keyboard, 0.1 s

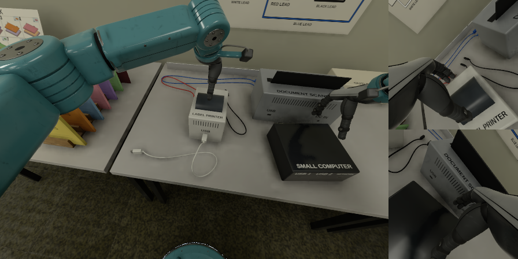R 406 365 312, -1 97 -23, 1 23 97, 96, tips 15 -12 123, 21 106 124, 4 106 125. L 56 315 416, -1 99 -10, -18 -10 -98, 80, tips 15 1 125, 21 -94 126, 4 -94 126. Base. Head 0 52. Camera 493, 0 79 62, 100 0 0

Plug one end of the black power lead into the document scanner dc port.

R> x1 L> f10 e1 x1
